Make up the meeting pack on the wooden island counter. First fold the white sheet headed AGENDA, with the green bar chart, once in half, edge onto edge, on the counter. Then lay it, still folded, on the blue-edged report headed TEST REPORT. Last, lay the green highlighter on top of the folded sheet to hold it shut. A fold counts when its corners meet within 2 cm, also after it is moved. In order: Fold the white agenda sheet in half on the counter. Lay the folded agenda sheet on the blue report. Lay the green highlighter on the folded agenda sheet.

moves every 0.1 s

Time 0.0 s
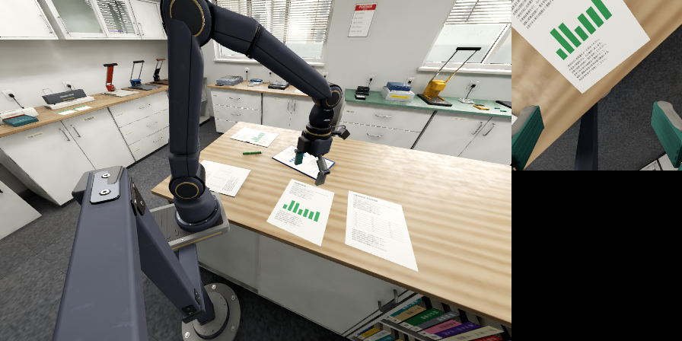C538 R539581354500600500538500408096e473493339

R500500500500500500495
R499504504500503500500
R498510509500509500483
R497519517500516500500
R496527526500523500469
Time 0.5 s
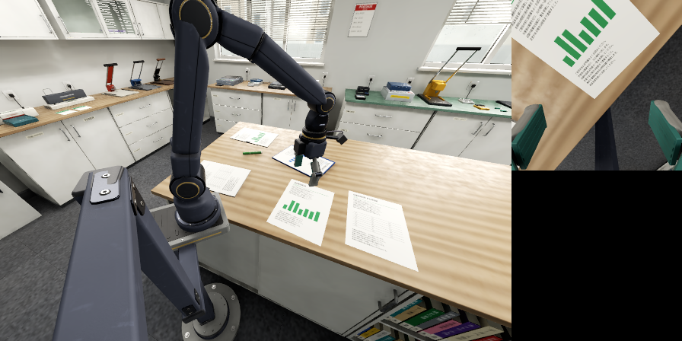C538 R538587359500600500521500402089e475493341

R494534532500529500500
R493537535500532500468
R493537535501532500500
R494535533501531499481
R495529527500525499500
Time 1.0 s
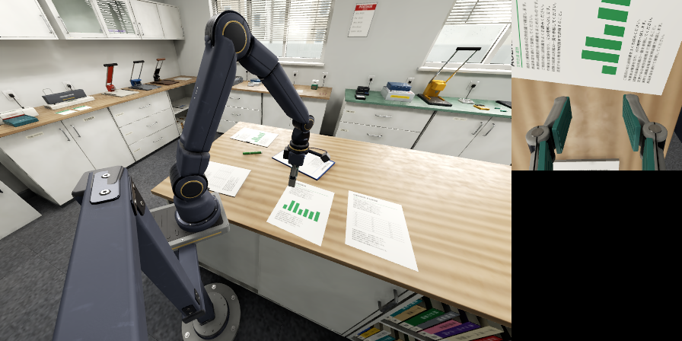C538 R535607378500600499464499407048e486498352

R496520519500518500500
R498511510501511500500
hold
R500500501
hold
R500500500
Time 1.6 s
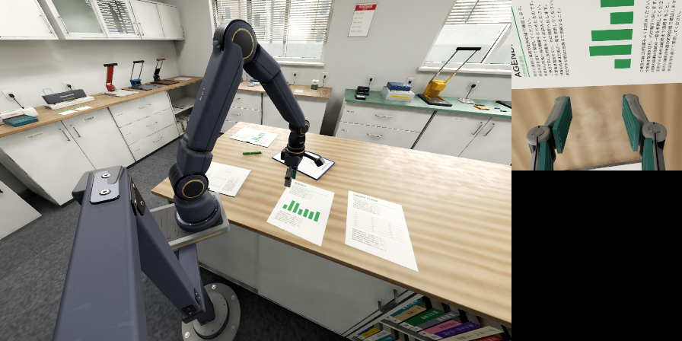C538 R534611382500600500452500413048e489501356

R503503498
R507508496
R513515493
R519522489
R523527487
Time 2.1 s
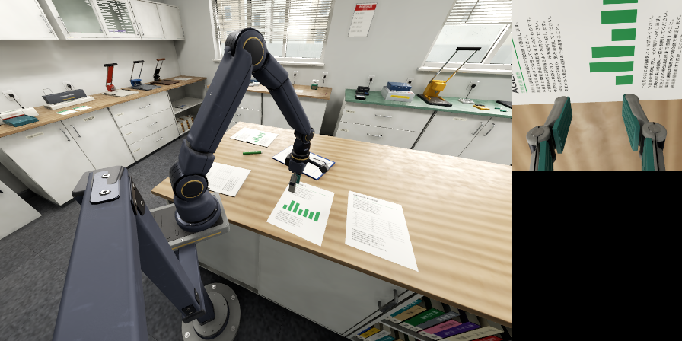C538 R540618379500600500452500412048e495505357

R526530486
R522529487
R515526491
R509522495
R504517498
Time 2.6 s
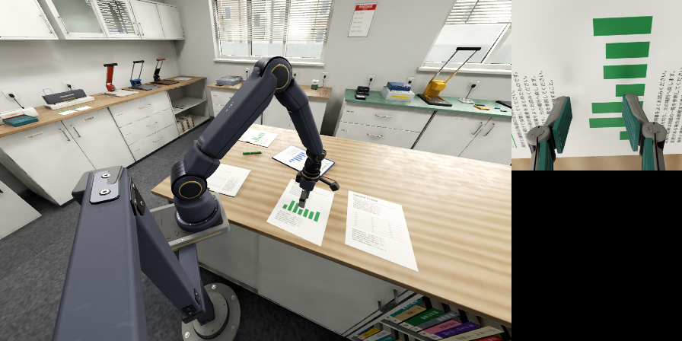C538 R550633373500600500452500412048e509515358

R501514499
R500513500
R500509500
hold
hold
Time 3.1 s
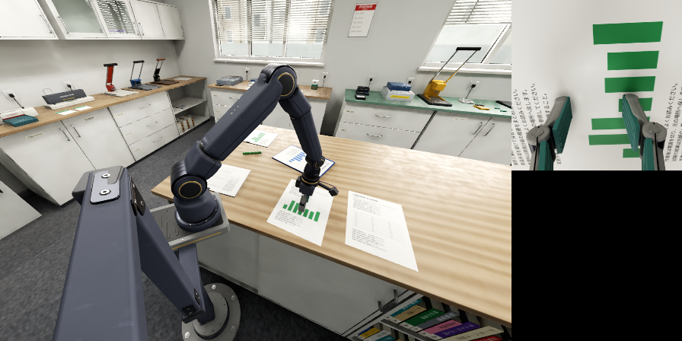C538 R550638373500600500452500412049e511519359

R500502500500500500490
R500502500500500500490
R500502500500500500490
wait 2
R499503500500500500490
R499503500500500500490
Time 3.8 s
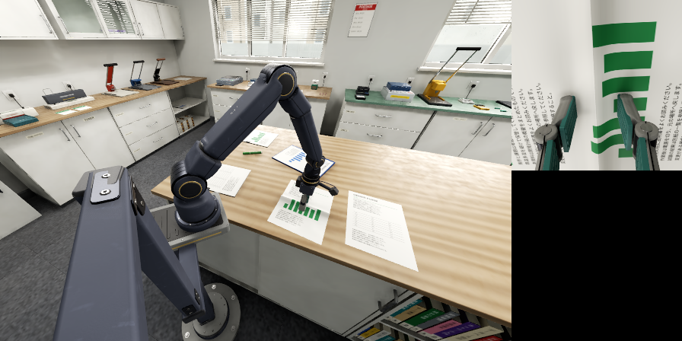C538 R550638373500600500452500412039e511518359

R499503500500500500490
R499503500500500500490
hold
R499503500500500500490
R499504500500500500490
R499504500500500500490
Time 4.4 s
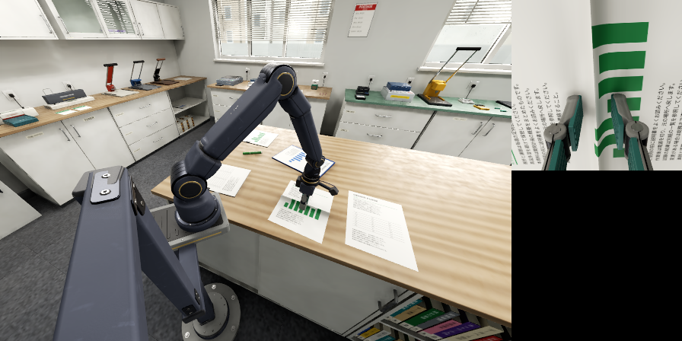C538 R550637373500600500452500412025e511518359

R499504500500500500490
R499504500500500500491
R499504500500500500492
R499504500500500500494
hold
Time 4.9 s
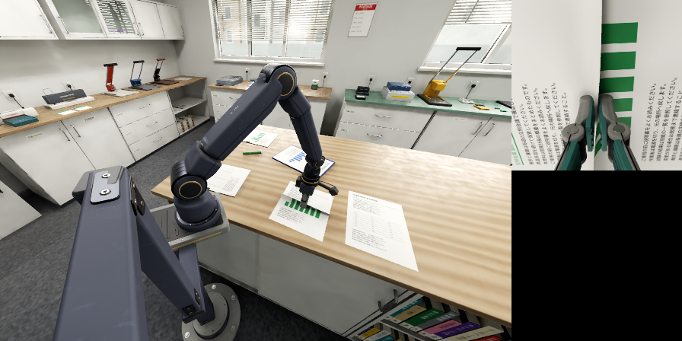C538 R550638373500600500452500412004e511518359

R499503500500500500495
hold
hold
hold
hold
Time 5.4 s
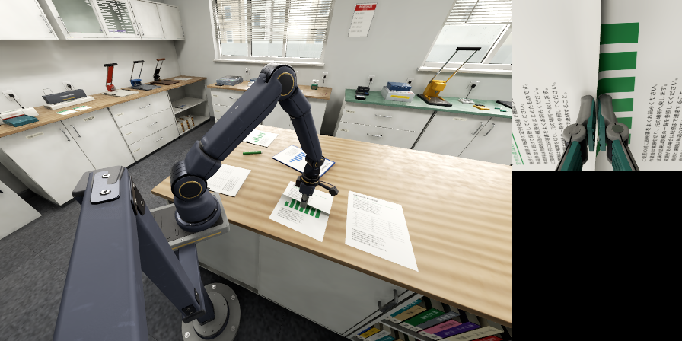C538 R550638373500600500452500412002e511518359

hold
R499501500
R500494501501500500500
R500483501
R501468502502500499500
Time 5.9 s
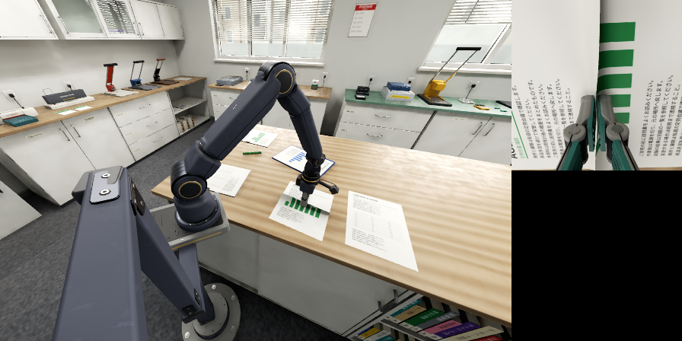C538 R550634373501600501452501412001e510516358

R502458504504500498500
R504453507505500498500
R508452511505500498500
R515457519508500496500
R521467527510500494500
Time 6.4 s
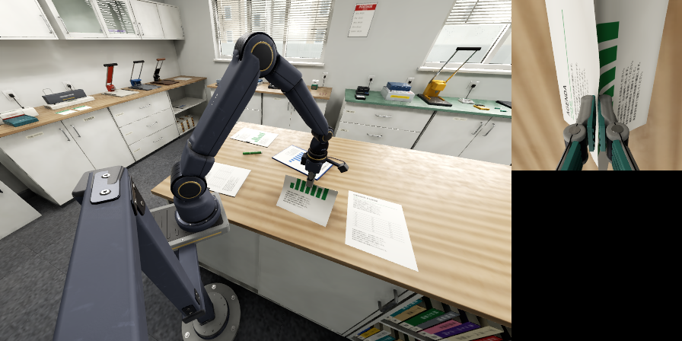C538 R554610379506599511452513413001e498505351

R527479534512500494500
R530489538513500493500
R530495537512500493500
R528498533511500494500
R521500526509500495500
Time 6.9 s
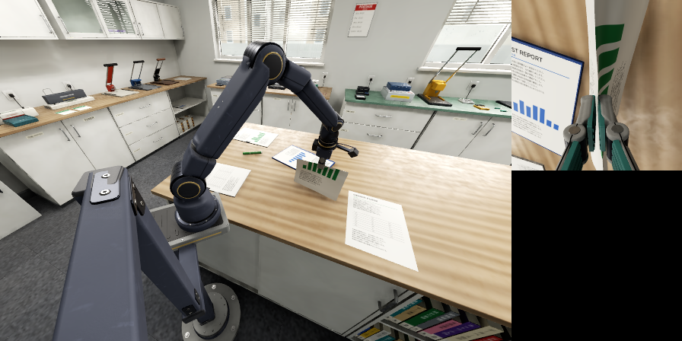C538 R570603398517593532455536418001e504509352

R514500517506500496500
R507500508
R502500502501500499500
hold
hold
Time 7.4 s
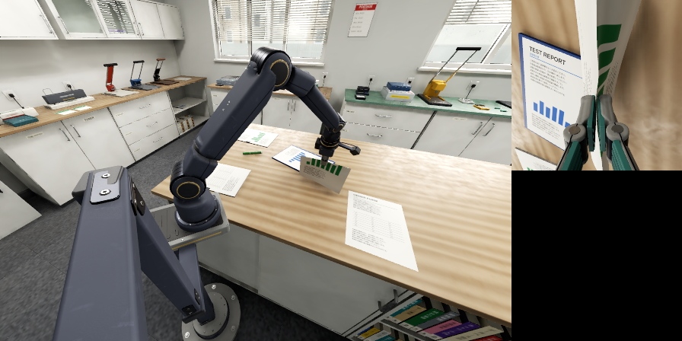C538 R573603402520591537456542420001e506511352

hold
hold
hold
hold
hold
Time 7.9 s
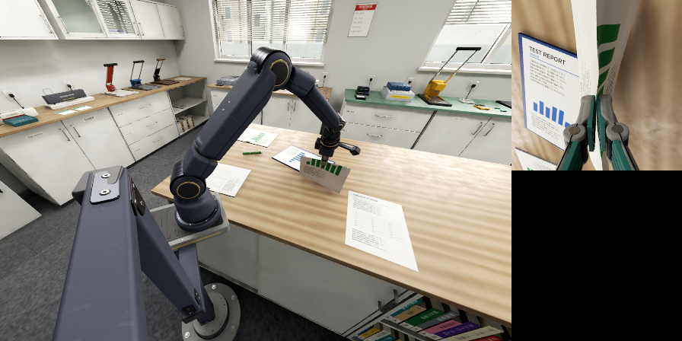C538 R573603402520591537456542420001e506511352

hold
hold
hold
hold
R496503493
R492506485
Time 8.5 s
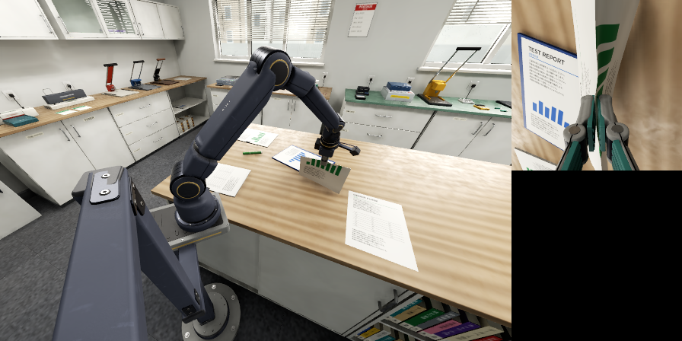C538 R573604401520591537456542420001e506511351

R487509477
R483513469
R481517465
R481519464
R481521465499500501500
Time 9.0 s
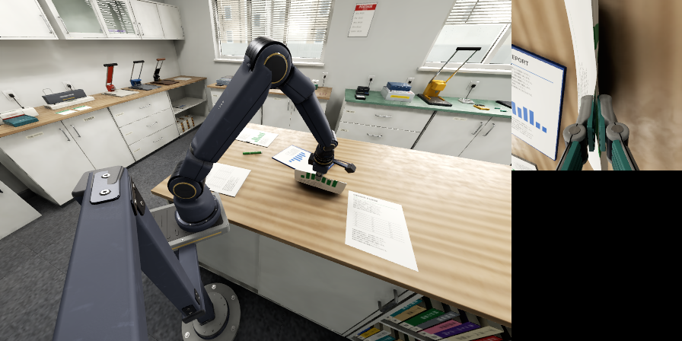C538 R564612385521591537456542421001e504507340

R481523466498500502500
R482525468497500502500
R483526470
R485527472498500501500
R486526475497500502500
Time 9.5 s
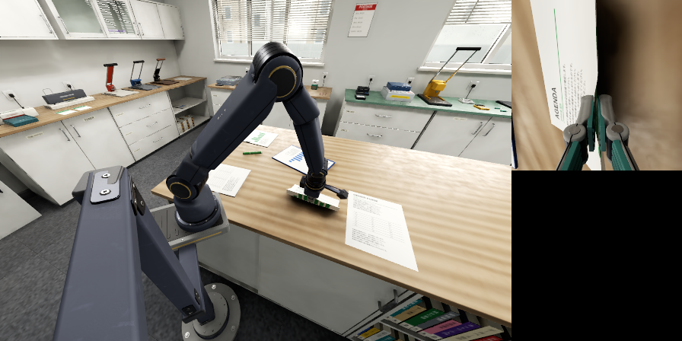C538 R554626367519592534456539419001e508510328

R488523479497500502500
R490520482497500501500
R492517486498500501500
R495513490
R498507495
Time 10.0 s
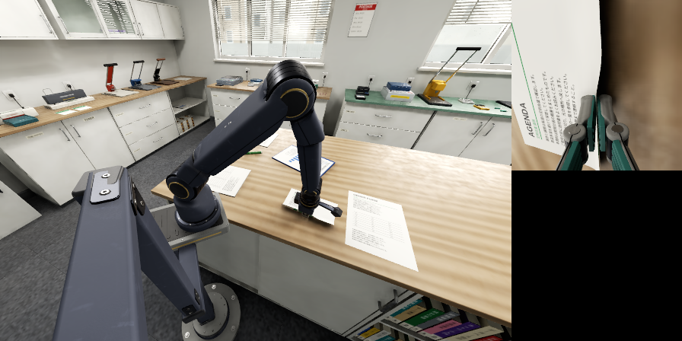C538 R549636358517594530455534418001e512516322

hold
hold
hold
hold
R500497501500500500518
R501495502500500500536
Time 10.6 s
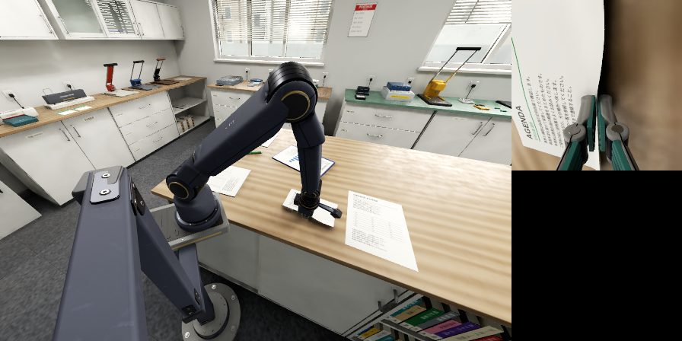C538 R549636358517594530455534418001e512516322

R501495502
R501496501
R500497499
R499497497
R497495496
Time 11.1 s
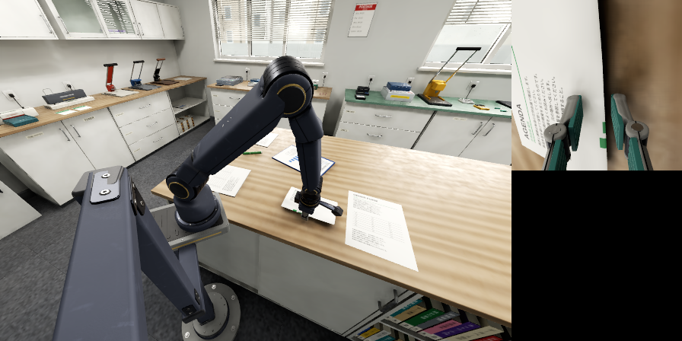C538 R549634358517594530455534418032e511514323

R497493495
R497490495
R497490496
R499494497
hold
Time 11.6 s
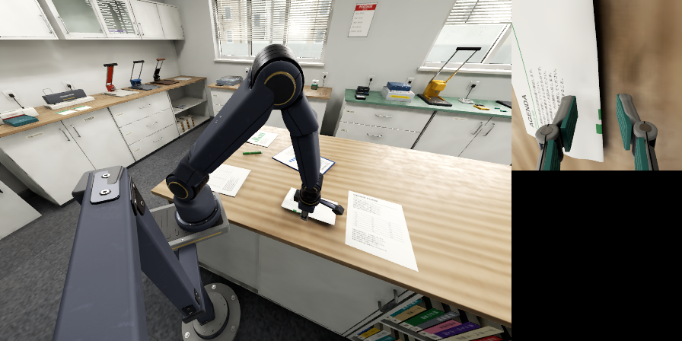C538 R547630356517594530455534418038e507510322

R500500500
hold
R500501501500500500495
R502504503
R503507505500500500494
R503508505
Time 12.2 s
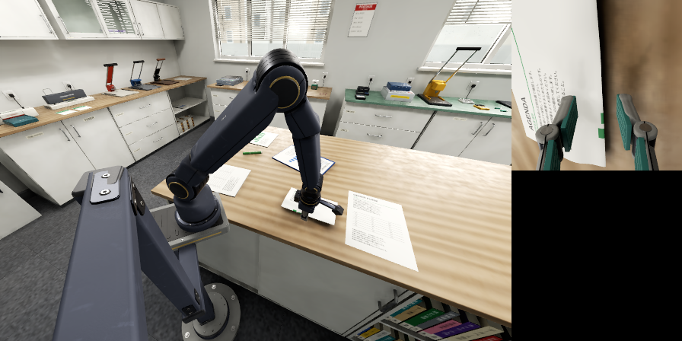C538 R548632357516594530455534418037e508512323

R502509504
R502509503
R501508503
hold
R501501500
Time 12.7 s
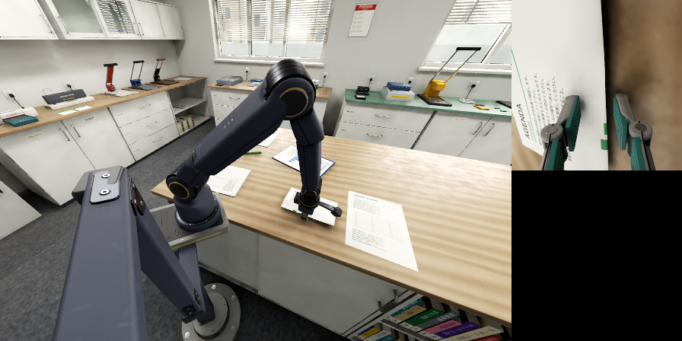C538 R549635359516594530455534418032e512515323

hold
R500500500500500500482
hold
hold
hold
hold
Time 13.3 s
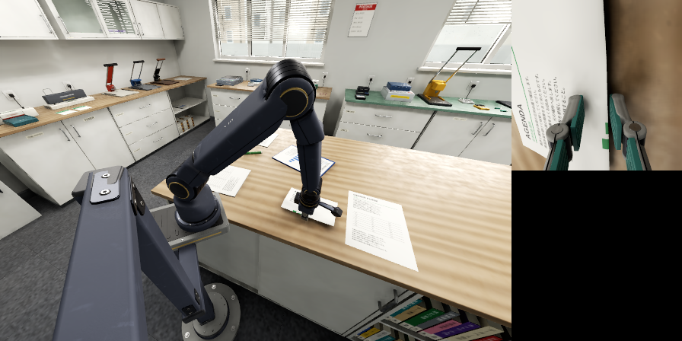C538 R549635359517594530455534418020e512515323

hold
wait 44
R500500500500500500493
R500499500500500500493
R500498500500500500493
hold
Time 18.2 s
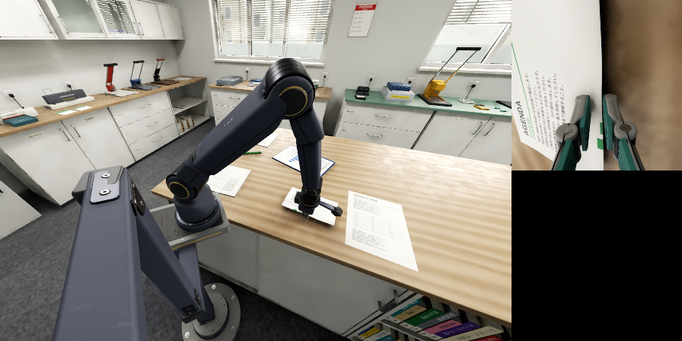C538 R549635359517594530455534418009e512515323

R500500500500500500494
hold
hold
hold
R500500500500500500495
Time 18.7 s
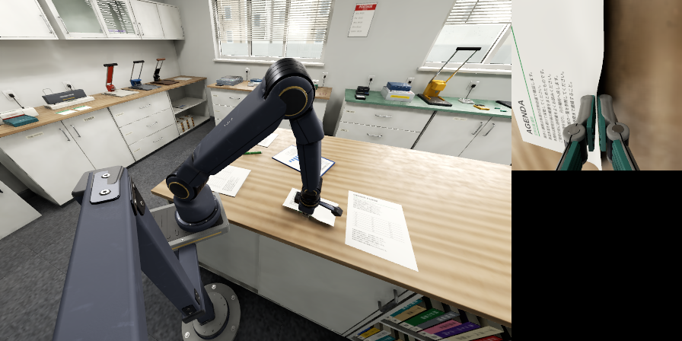C538 R549635359517594530455534418002e512515323

hold
hold
hold
R500492500
R500481500501500500500
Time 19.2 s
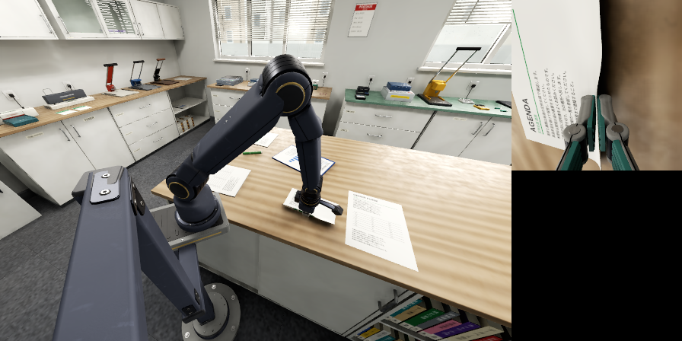C538 R549632359517594530455534418001e511514323

R501469501
R502459503502500499500
R503454507
R506453512501500499500
R510455520501501499500e475484514
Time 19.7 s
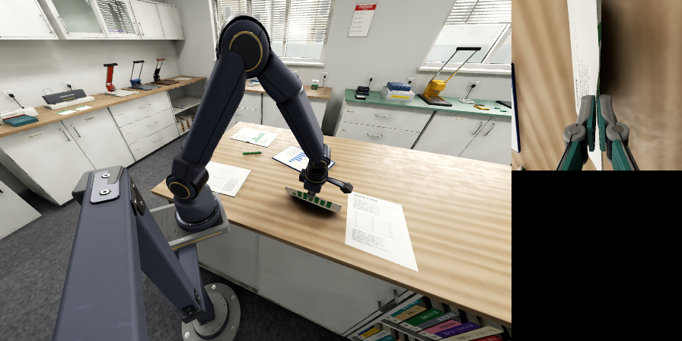C538 R551609363518593532455537419001e495501329

R512461528
R513475540502502499500
R514489550503503498500
R514498554503504497500
R513500555503504497500
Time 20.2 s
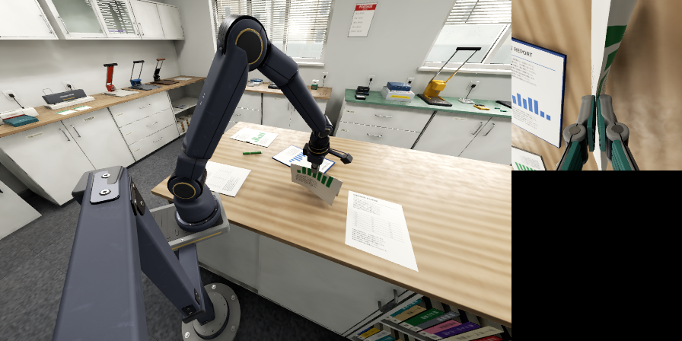C538 R558600387523591534452541422001e493500339

R513500555504504497500
R513501554504504497500
R513501554503504497500
R513501554503504497500
R513501555504504498500
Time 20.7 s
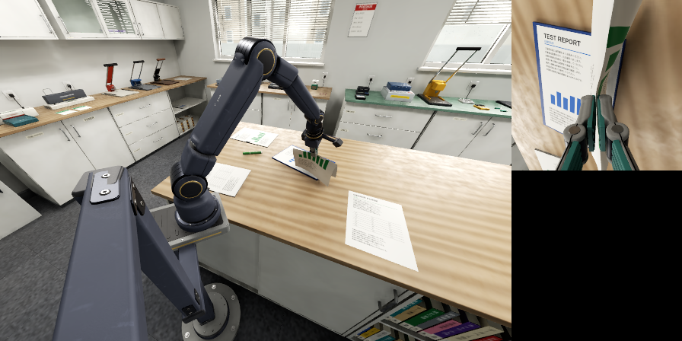C538 R565600417529588537448547429001e499507357

R514500554504504497500
R514500554504504497500
R513501555504504497500
R513501554504504497500
R514501554504504497500
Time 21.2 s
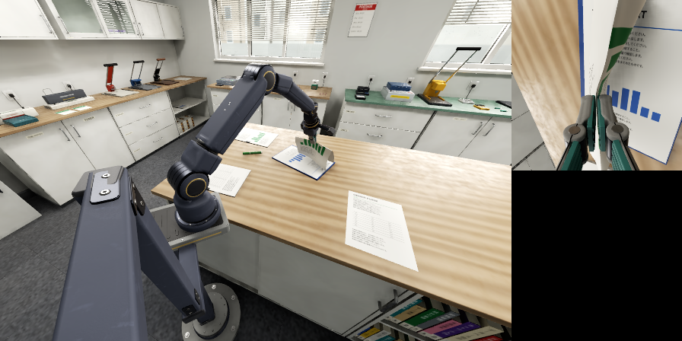C538 R573600447536584540445554436001e501520377

R515501554504504497500
R512503551504504498500
R500512531502503499500
R488523507
R481528488500501500500
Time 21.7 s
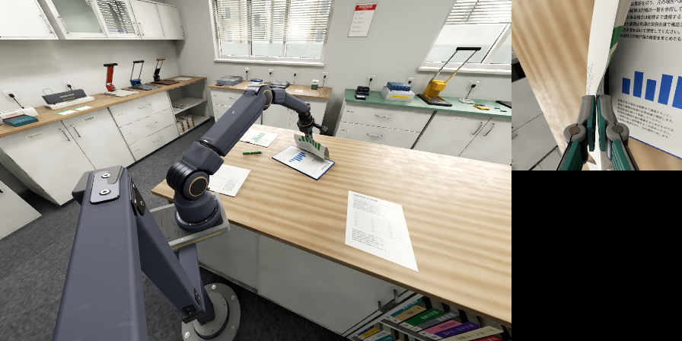C538 R572607463539582541443557441001e501535391

R477529479499501502500
R478529476497500503500
R479529477497500503500
R481528480497500503500
R484526483497500503500
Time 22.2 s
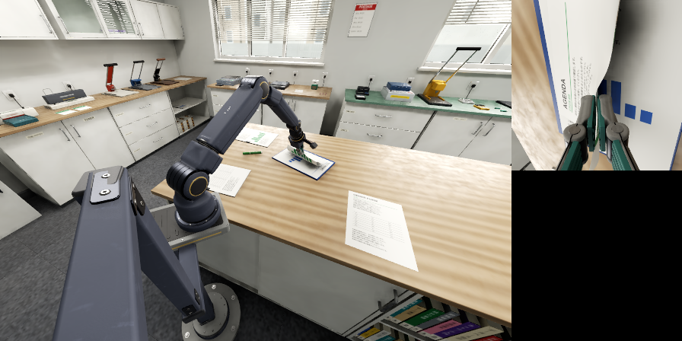C538 R561623452536586537441552438001e498529389

R487523485497500503500
R488520487497500502500
R490517490498500502500
R492514492
R496508495499500501500
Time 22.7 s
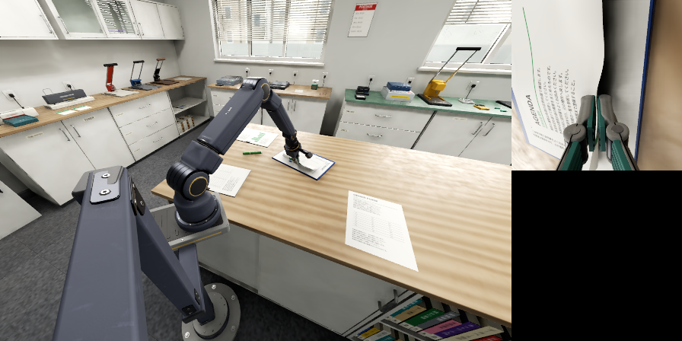C538 R555633446533588534439548437001e499530389

hold
R500500500
hold
R500500500500500500518
R501500501
R502499502500501500536
R501497502
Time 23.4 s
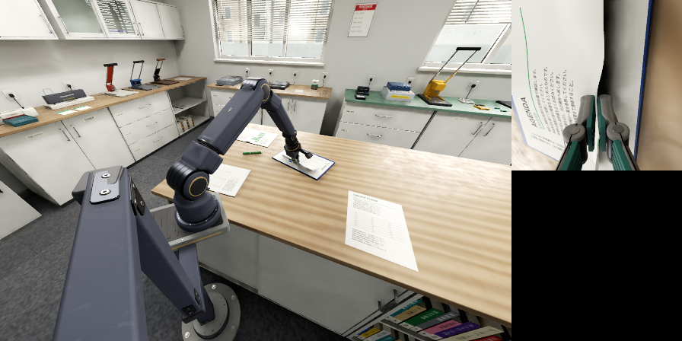C538 R556633446533588534439547436004e499530389

R500496501
R500497499
R499497498
R498495497
R496492496
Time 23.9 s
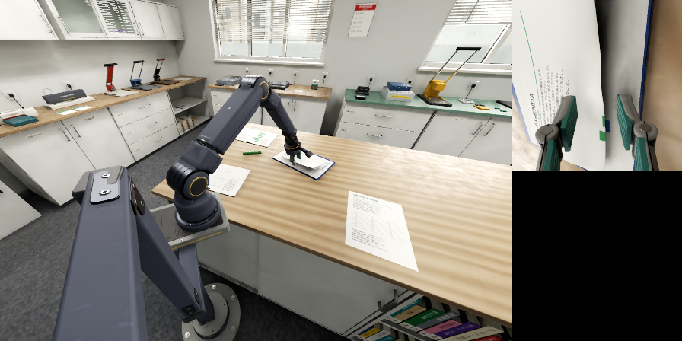C538 R555630446533588534439547437038e498528389

R495487495
R493481496500499500500
R484478499497497499500
R474479505495494498500
R462488513492490497500
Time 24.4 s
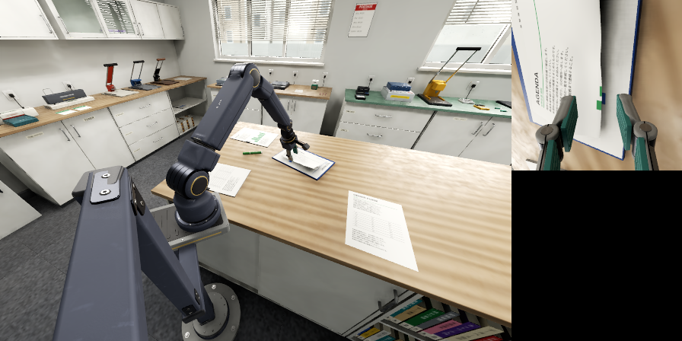C538 R548620445533589532443546432038e490520387

R455498520489486495500
R451502524488485495500e462504521
R450504525487485495500e464507519
R451504524488485496500e469508516
R451504524488484497500e478508512
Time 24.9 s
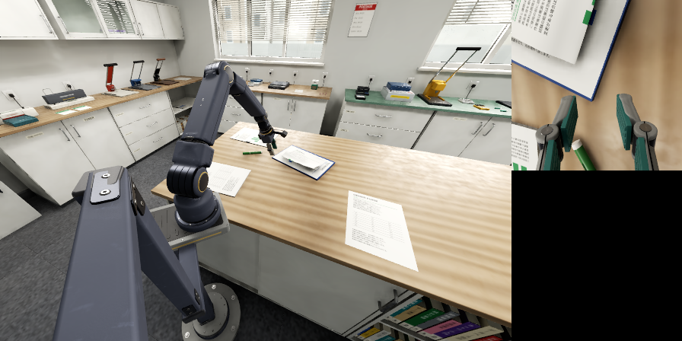C538 R521621457533592521468532411038e470521397

R450503524488484497500e486509510
R451504524488485497500e491512510
R451504524488485497500e495515511
R452503523488485498500e498518512
R459502521490486499500e500520512
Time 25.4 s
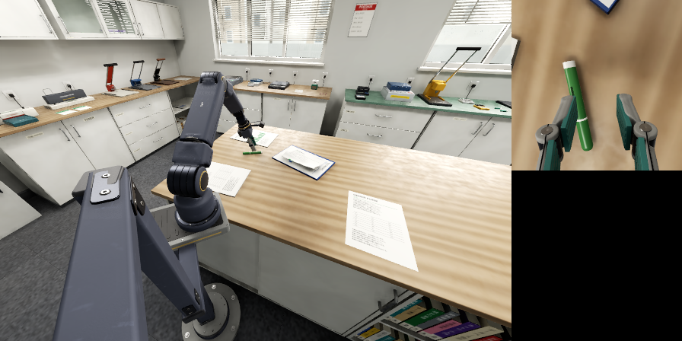C538 R494623471534594509498510401038e465529403

R466503518492488500500e500520511
R474503513494492500500e501517509
R483501508496495500500e502513506
R492500504498497500500e501506503
Re501502501
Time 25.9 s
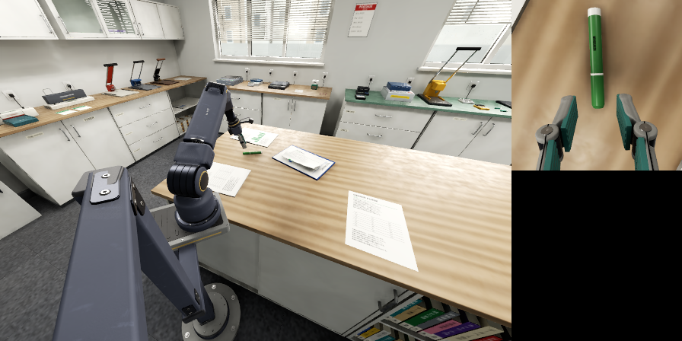C538 R481623477534594504512500401038e465537408

hold
R500501500
hold
R500500500
R503502500
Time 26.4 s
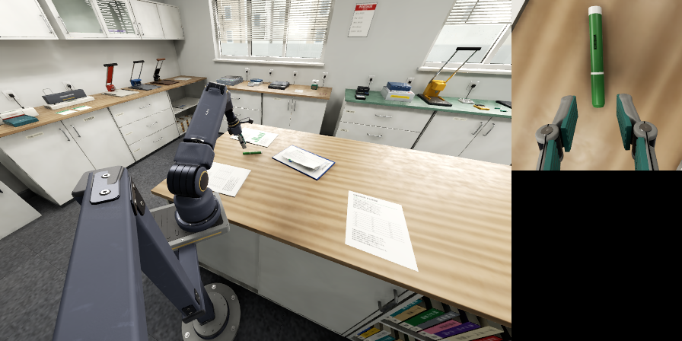C538 R481624477534594504513500401038e465537408

R508506501e509505501
R515512501500500500495e514510502
R521517502
R520519502500500500491
R514518501
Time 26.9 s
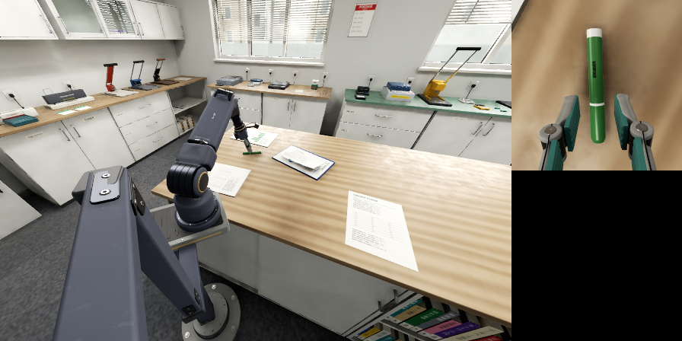C538 R490632478534594504512499401030e471543409

R510516501501500500492
R507514501
R504510500500500500500
R501504500
hold
